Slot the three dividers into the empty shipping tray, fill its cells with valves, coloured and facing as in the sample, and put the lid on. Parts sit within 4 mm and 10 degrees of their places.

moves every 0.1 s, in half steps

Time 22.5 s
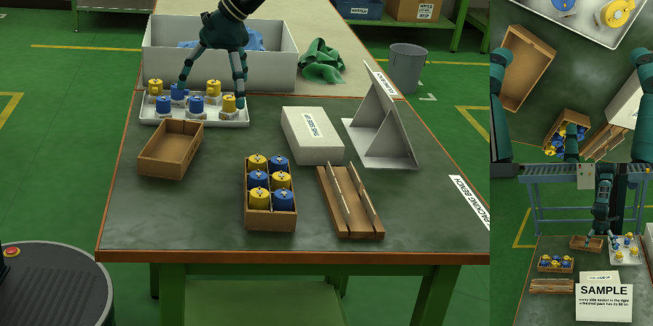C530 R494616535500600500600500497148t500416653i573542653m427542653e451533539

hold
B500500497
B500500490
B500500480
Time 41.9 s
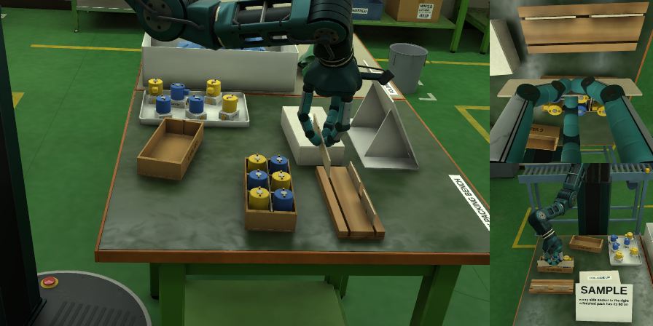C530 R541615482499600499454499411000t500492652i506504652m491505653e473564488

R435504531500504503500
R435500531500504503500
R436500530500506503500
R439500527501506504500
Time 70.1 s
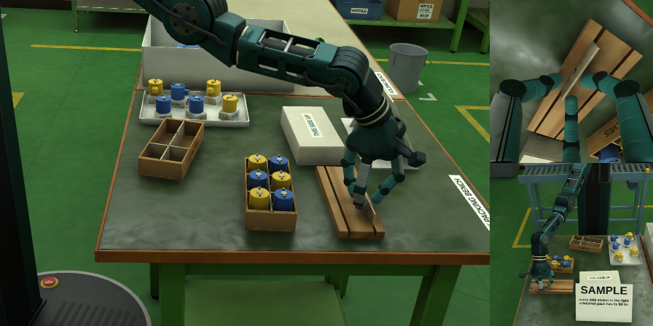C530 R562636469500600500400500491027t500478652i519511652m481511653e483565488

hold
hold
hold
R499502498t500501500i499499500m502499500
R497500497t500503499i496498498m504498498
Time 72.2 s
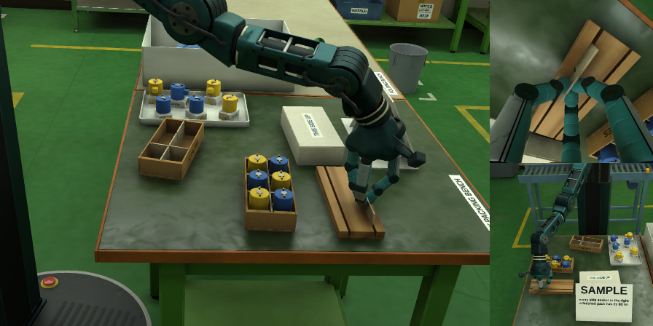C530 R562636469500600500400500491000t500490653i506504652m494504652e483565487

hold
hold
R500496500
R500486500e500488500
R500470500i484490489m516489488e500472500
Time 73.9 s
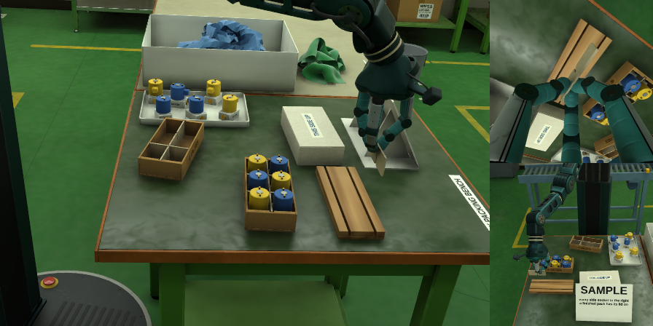C530 R562609469500600500400500491000t500490652i506504652m494504652e483538487

Ri486488489m515488488
Ri486488489m515487488
Ri486488489m515487488
Ri486488489m515487488
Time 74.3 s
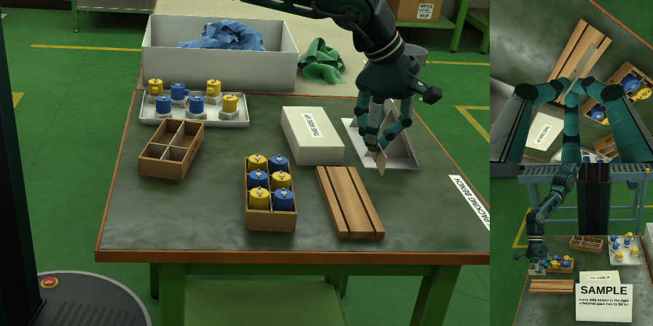C530 R562609469500600500400500491000t500490652i506504652m494504652e483537487

R497500503i486488489m515487488
R488500510500496500500i486488489m515487488
R474500519500492500500i486487489m515487488
R459500526500488500500t500517491i487487489m515487488
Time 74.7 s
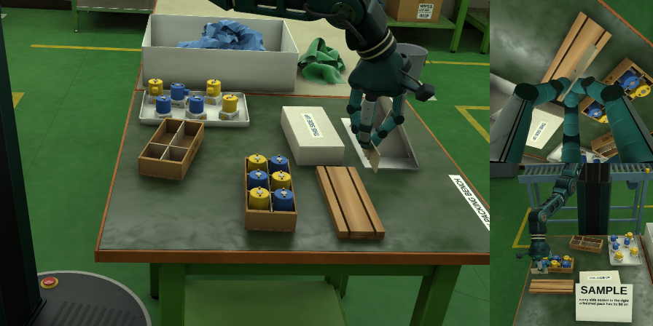C530 R558609471500600500401500488000t500490652i506504652m494503652e479544489

R446498532500486500500i487487489m515487488
R435500541500482500500i487487489m515487488
R427502547501478502500i487487489m514487488
R425502547501478502500i487487490m514486489
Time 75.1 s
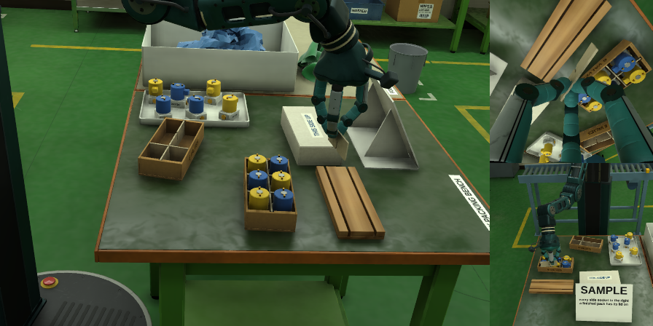C530 R544609480501600500404500474000t500490653i506504652m494504652e465559494

R425502544501478502500i487487490m514486489
R429502543501476502500i487487490m514486489
R434504542501476502500i487487489m514486488
R437504540501478502500i487487489m514486488
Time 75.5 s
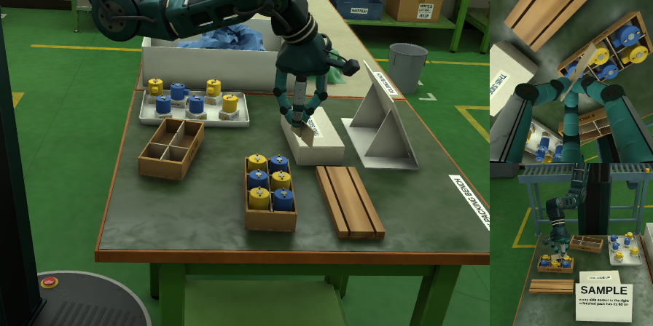C530 R528610489501600500409501458000t500490653i506504652m494504652e452569499

R438504538501478502500i487487490m514486489
R441504536501478502500i488487490m514486489
R443504534501476502500t500517490i488487490m514486489
R443506532500476500500i488487490m514486489
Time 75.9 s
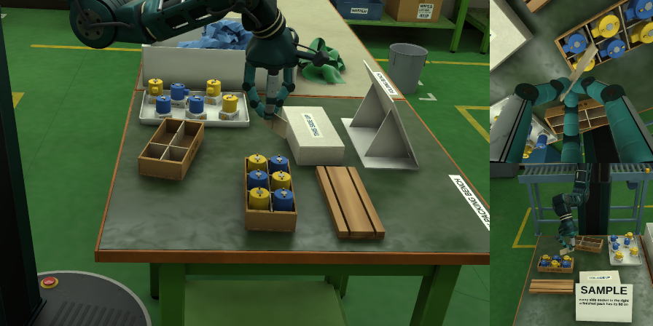C530 R515610497501600500418501443000t500490653i506504652m494504652e442574502

R443506532500478500500i488487490m514486489
R443506532501478502500i488487490m514486488
R445506530501478502500i488487490m514486488
R446504529501478502500i488487490m514486489
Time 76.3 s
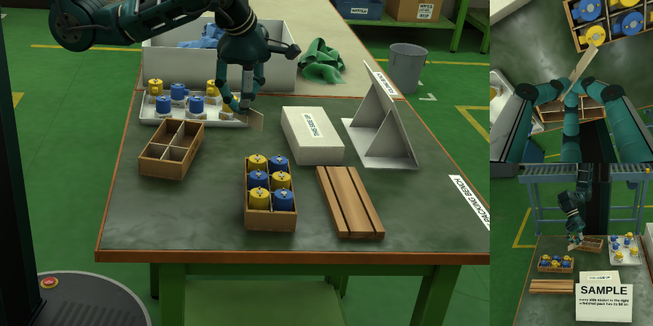C530 R503612503501600500429501430000t500490652i506504652m494504652e431577506

R449504527500478500500i488487490m513486489
R451506525500478500500i488487490m513486489
R452508524500478503500i489487490m513486489
R455510524501478502500i489487490m513486489
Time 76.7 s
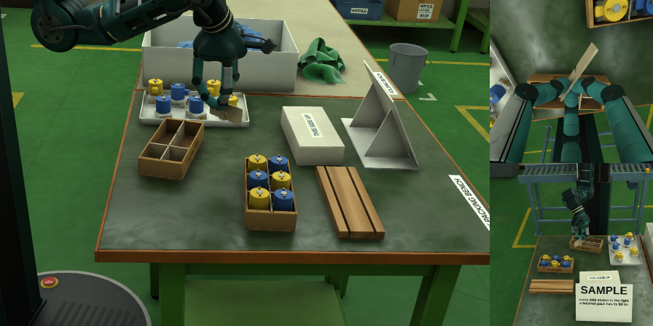C530 R492613509501600500441501419000t500490652i506504652m494504652e422579508

R458510525500478500500i489487490m513486489
R458510522500478500500i489487491m513486489
R460510520501478502500i489487491m513486489
R461512519501478502500i489487491m513486489
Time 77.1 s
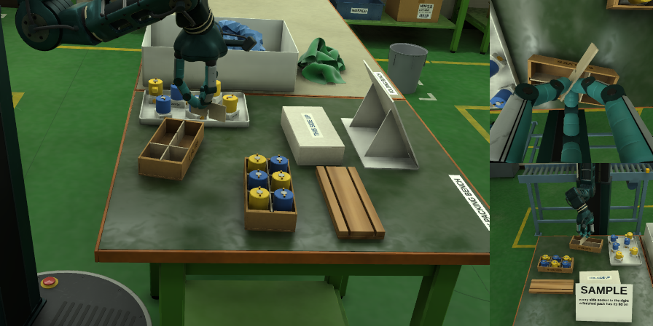C530 R483615514501600501456501410000t500490652i506504652m494504652e415579510

R463512518500478500500i489487491m513486489
R463510515500478500500i489486491m513486489
R465510514501476502500i489486491m513486489
R465512514501476502500i489486491m513486489
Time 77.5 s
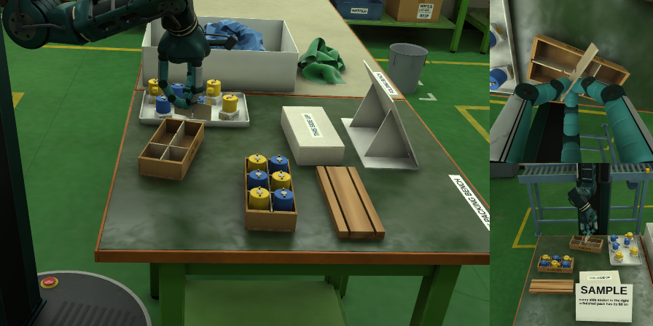C530 R476618517500600501472501404000t500490652i506504652m494504652e409579511

R466514512500478500500i489486491m512485489
R468516511500480500500i490486491m512485489
R471520509500484500500i490486491m512485489
R477532506i490486491m512485489
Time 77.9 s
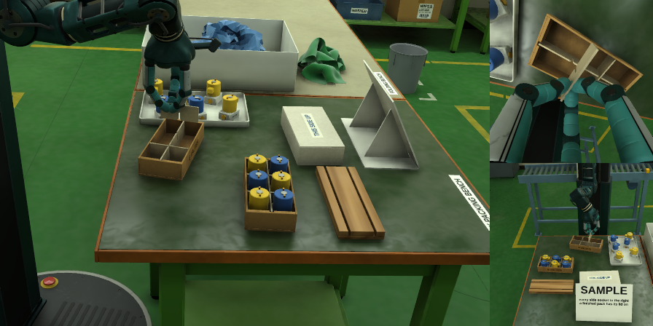C530 R469622519501600501485501401000t500490652i507504652m494504652e403579512

R485538504i490486491m512485489
R494532502t500518490i490486491m512485489
R498520501i490486491m512485490
R500510500i490486491m512485490
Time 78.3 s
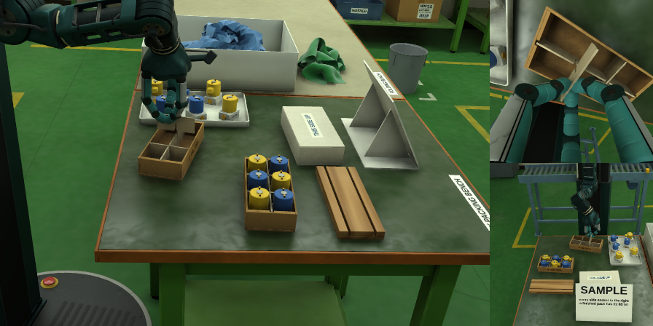C530 R468628520501600501485501401000t500490652i507504652m494504652e400579513

Ri490486491m512485490
Ri490486491m512485489
Ri490486492m512485490
Ri491486492m512485490
R503500500i491486492m512485490
R504500502i491486491m512485489
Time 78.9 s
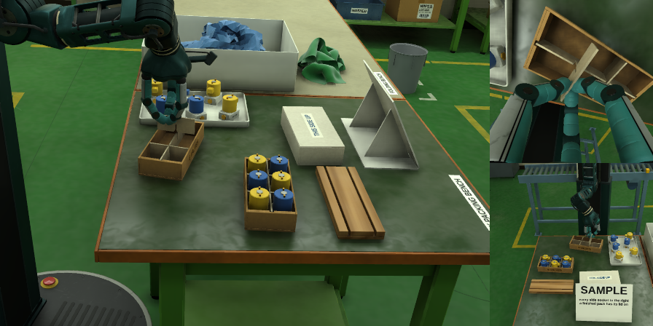C530 R468628520501600501485501401000t500490652i507504652m494504652e400579513

R504500502i491486491m512485489
Ri491486492m512485490
R501502502i491486492m511485490
R501504502i491486492m511485490
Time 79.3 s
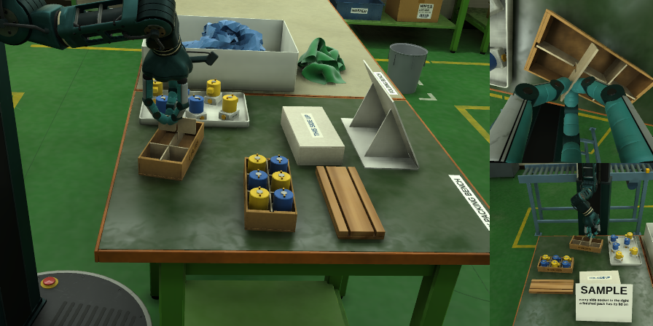C530 R468628520501600501485501401000t500490652i507504652m494504652e400579512

R500506500i491486492m511485490
R500506500i491486492m511485490
R500506500i491486492m511485490
R500506500i491486492m511485490
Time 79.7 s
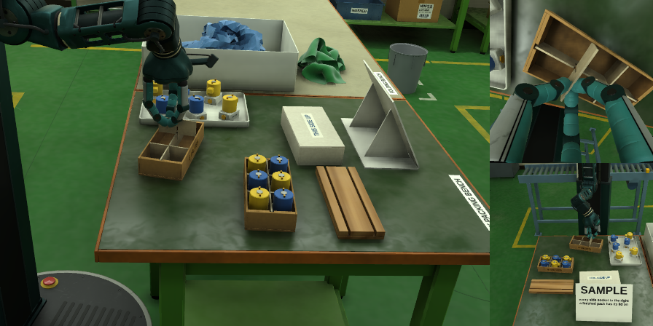C530 R468629520501600501485501401000t500490652i507504652m494504652e400579512

R500508500i491486492m511485490
R500508500i491486492m511484490
R500508500i491486492m511484490
R500508500i491486492m511484490
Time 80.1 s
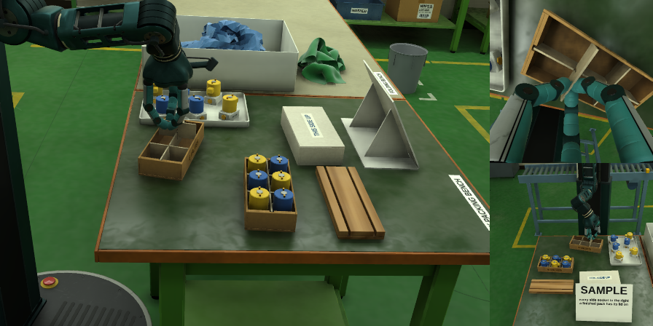C530 R468631520501600501485501401000t500490652i507504652m494504652e400579512

R500510500i491486492m511484490
R500510500i491486492m511484490
R499510498i491486492m511484490
R499510498i491486492m511484490
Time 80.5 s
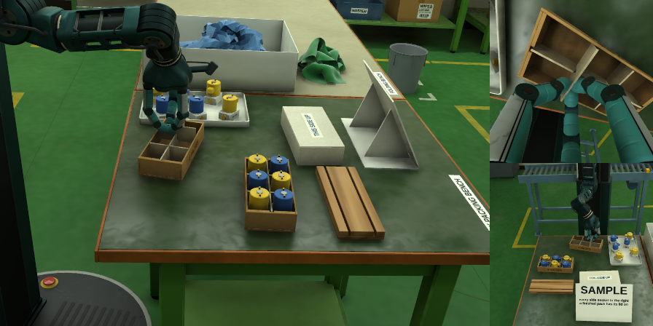C530 R468633520501600501485501401000t500490652i507504652m494504652e400579512

Ri491486492m511484490
R500504500i491486492m511484490
Ri491486492m511485490
Ri491486492m511485490
Ri491486492m511485490
Ri491486492m511485490
Ri491486492m511485490
Ri491486492m511485490
Ri491486492m511485490
Rt500510495i494493496m507492495
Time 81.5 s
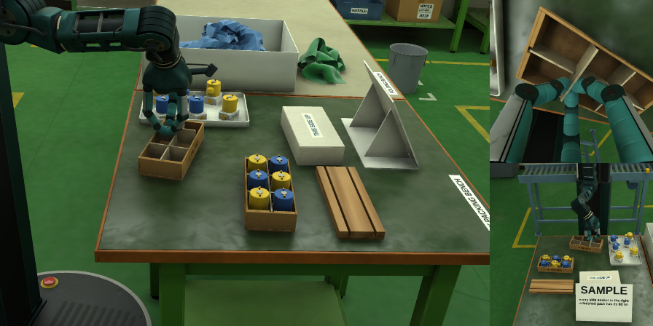C530 R468634520501600501485501401000t500490652i507504652m494504652e400579513

Rt500501500i499499500m501499500
Rt500499500i501500500m499500500
Rt500499499i501501499m499501499
Rt500499499i502501499m498501499
